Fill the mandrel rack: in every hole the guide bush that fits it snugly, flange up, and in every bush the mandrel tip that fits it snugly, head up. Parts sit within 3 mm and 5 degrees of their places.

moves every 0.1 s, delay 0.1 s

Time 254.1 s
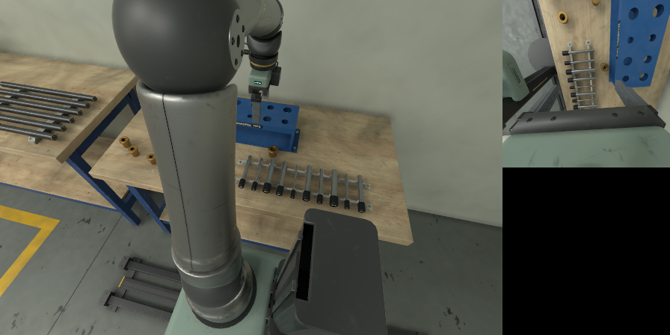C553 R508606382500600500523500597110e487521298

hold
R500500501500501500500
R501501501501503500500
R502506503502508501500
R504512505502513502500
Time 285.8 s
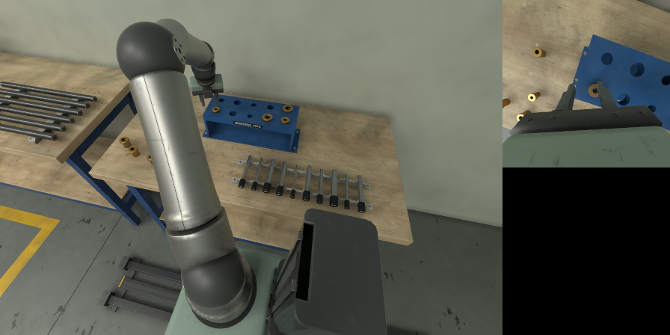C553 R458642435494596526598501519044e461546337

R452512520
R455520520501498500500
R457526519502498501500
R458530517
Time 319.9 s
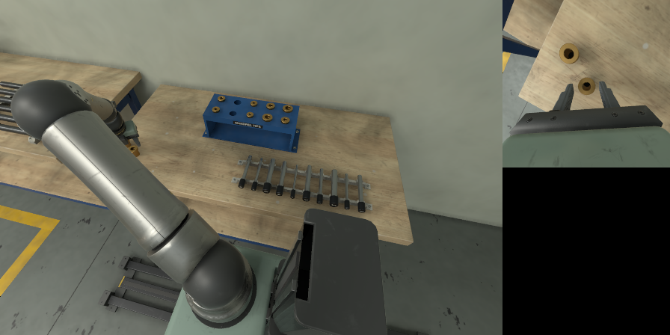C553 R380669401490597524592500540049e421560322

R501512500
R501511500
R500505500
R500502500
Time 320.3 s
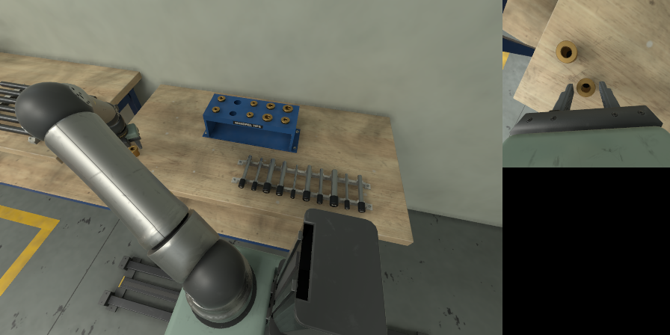C553 R381673401490597524592500540049e420562323

hold
R500500500500500500460
R500500500500500500460
R500500500500500500460
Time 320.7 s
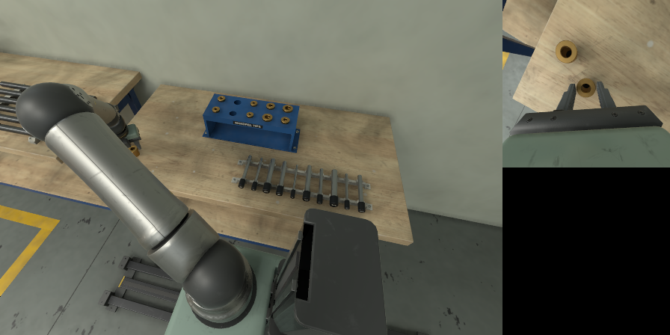C553 R380673401490596524592500540036e420562323

hold
R501499500
R501493500
R502486501
R512482503
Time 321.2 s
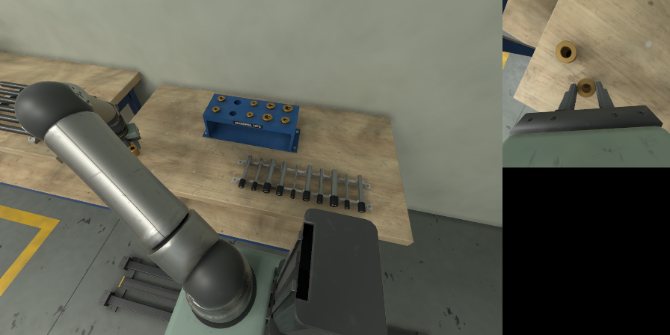C553 R381672401490597524592500540036e421562323

R524481506500501500500
R537480510500502500500
R545478512500503500500
R549477513500503500500
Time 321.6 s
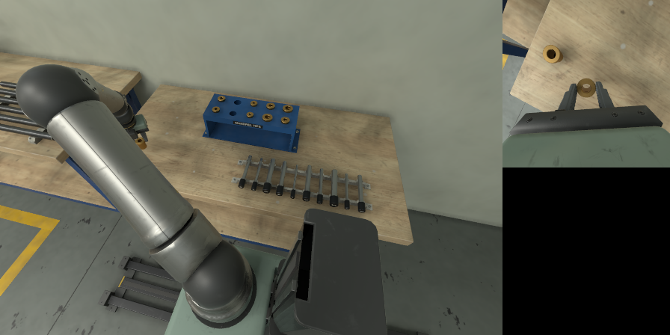C553 R393663404490596524593500538036e427555323

R549477513500503500500
R549478513500503500500
R550477513500503500500
R549477512499503500500
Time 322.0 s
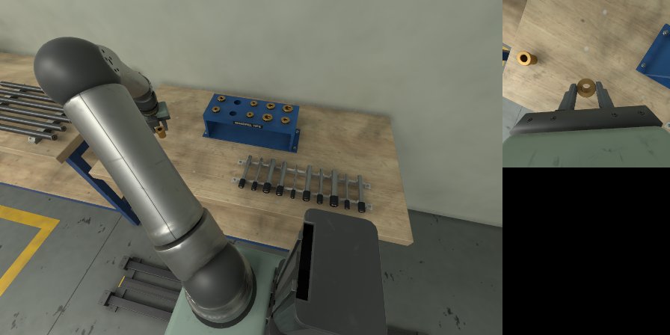C553 R415653410491596525594500534036e439546324

R549477513500503500500
R549477513500503500500
R549477512
R549478513500502499500
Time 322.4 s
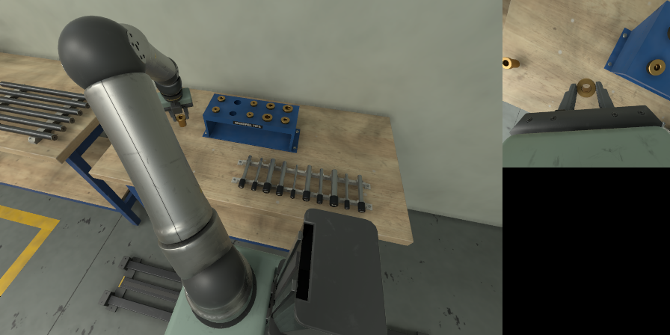C553 R436643416492596525596501530036e451540325

R550480514500503499500
R551485513500504500500
R553490514500503500500
R553495514500503500500
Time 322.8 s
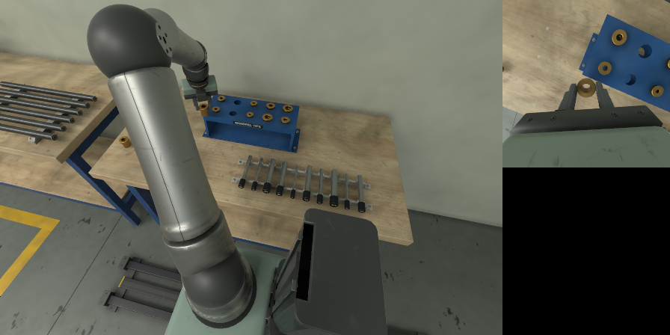C553 R459636422493597525597500525036e461537326

R551500514500503500500
R543502512501503500500
R532505508
R517508504
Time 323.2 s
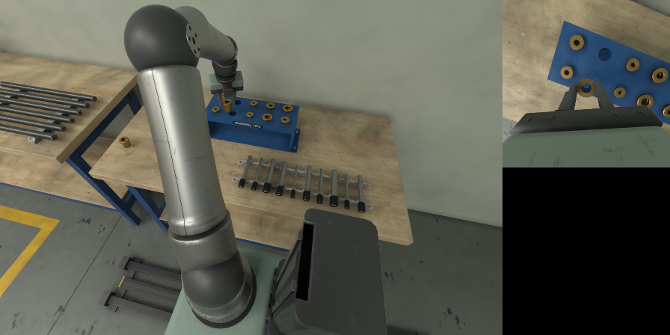C553 R479636427494596526598500521036e469539331

R505511501
R500508500
R500503500
hold
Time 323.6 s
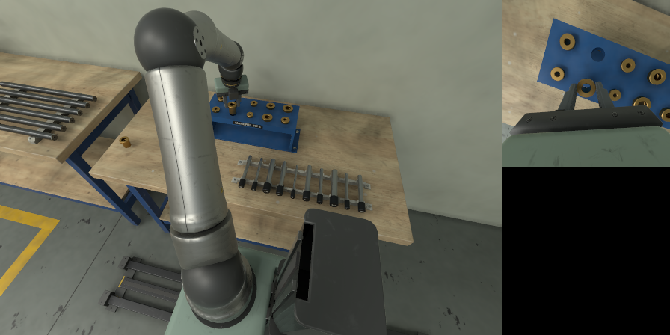C553 R482640428494596526598500521036e471541334

hold
R500501500
R500503500500500499500
R500505500
R500507500
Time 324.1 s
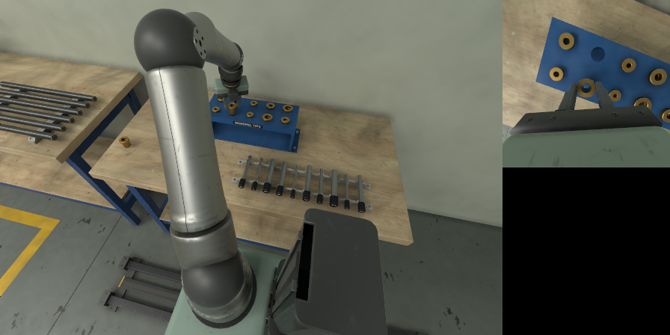C553 R482641428495596526598499521036e471541334

R500510500
R499514500
R500514500
R500511500
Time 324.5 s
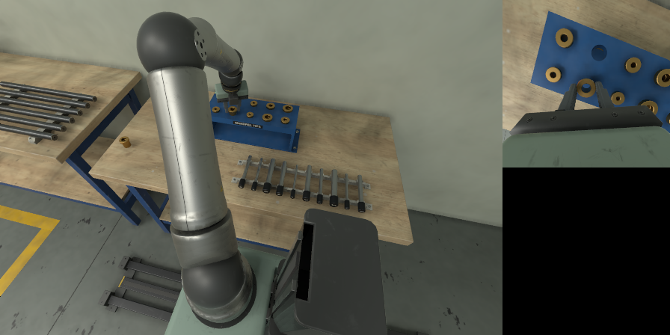C553 R482646428495596526598499521036e471542336

R500505500
hold
R500500500
hold
R500501500500501500510
hold
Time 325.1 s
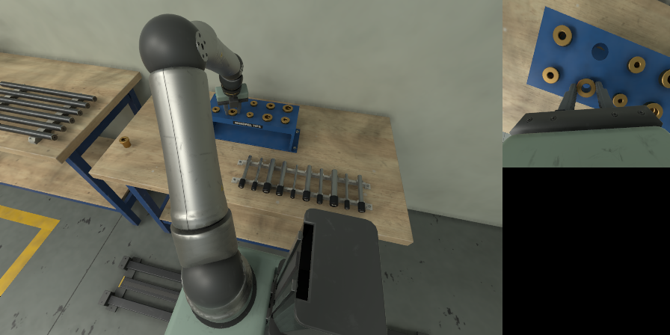C553 R482648428495596526598499521036e471543337

hold
R500500500
R500499500
R500493500
R498487500
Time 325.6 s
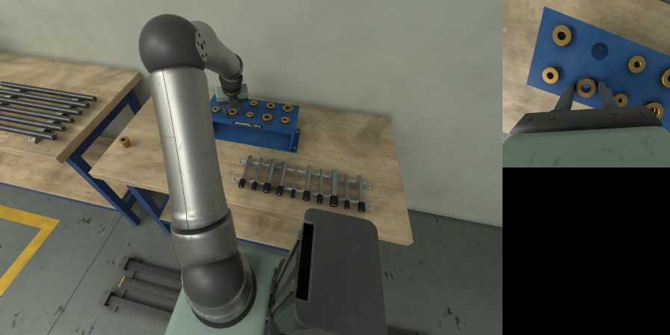C553 R482648428495596526598499521046e471543337

R489488498500499500500
R478492497500498500505
R463494496500498500500e480498492
R452495495500498500500
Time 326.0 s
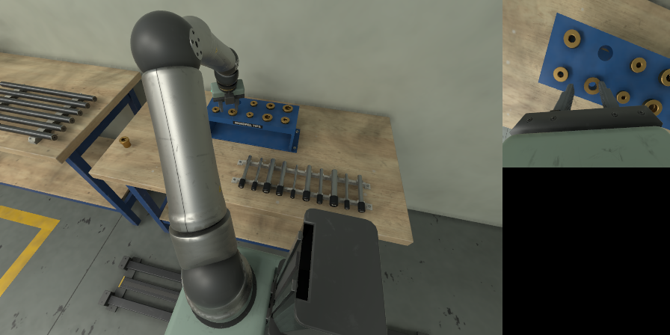C553 R479644427495596526598499522047e469541334

R446498494500497500500
R447501494500497500500
R447505493500498500500
R447508493500498500500
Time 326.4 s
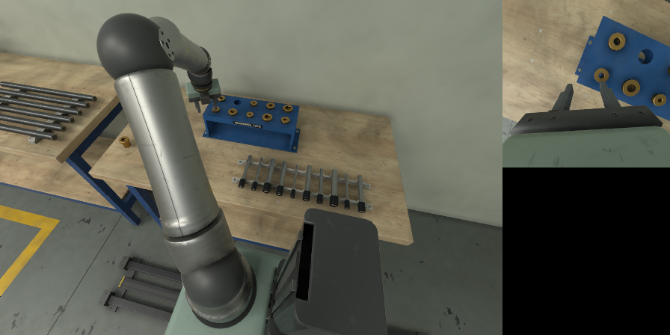C553 R455642425494596526597499526051e458541331

R448511494500497500500
R447513494500497500500
R447514494500497501500
R448514494500497501500
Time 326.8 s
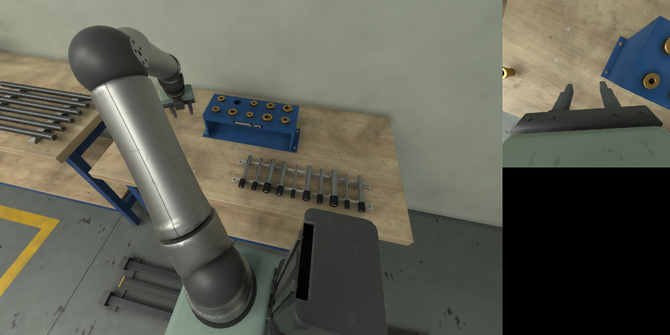C553 R432647422493596525596499529051e447545329

R448513494500498500500
R447513493500498500500
R447514494500497501500
R448514494500497501500
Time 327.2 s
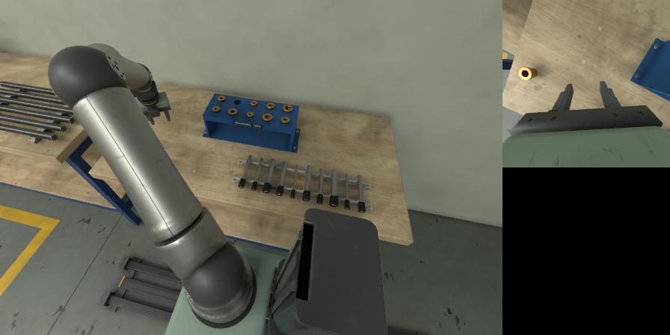C553 R408653419492597525594499533051e436552329

R448514494500497500500
R448513493500497500500
R448514494
R450514494500498501500
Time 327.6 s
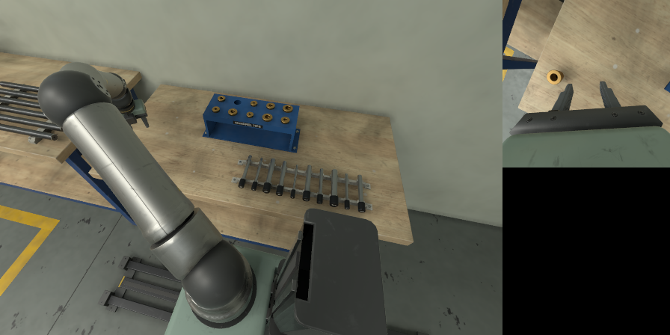C553 R385659416491597524593500537051e426562328

R460514495500497501500
R474513497
R486515499
R496515500
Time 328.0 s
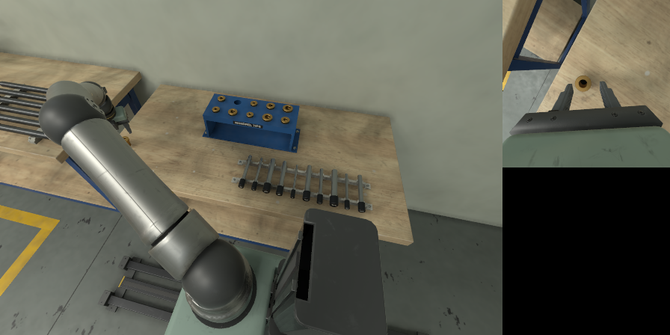C553 R368665414489597524592500540051e418573329

R501510500
hold
hold
hold
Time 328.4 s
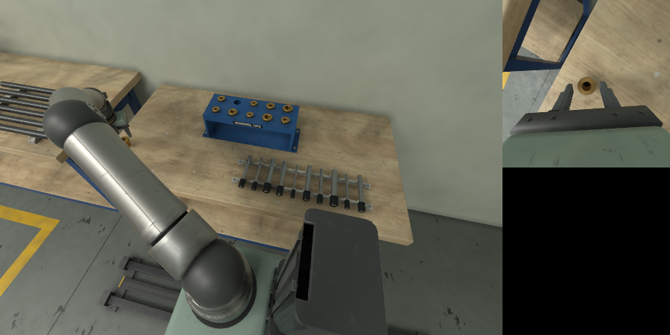C553 R367669414489597524592501540051e417575330

R500506501
R500512500
R500511500
R500505500
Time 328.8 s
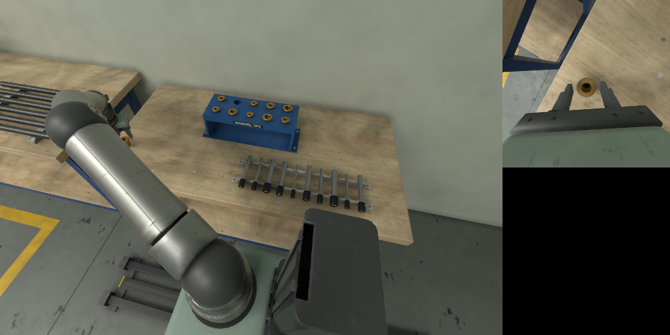C553 R367673414489597524592501540051e417577330

hold
hold
R500500500500500500460
R500500500500500500460
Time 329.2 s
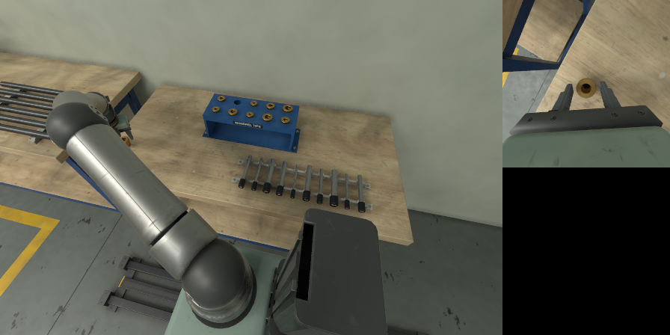C553 R367673414489597524592501540050e417577331

R500500500500500500462
hold
R500499500
R500493500
R502487500
R511484503
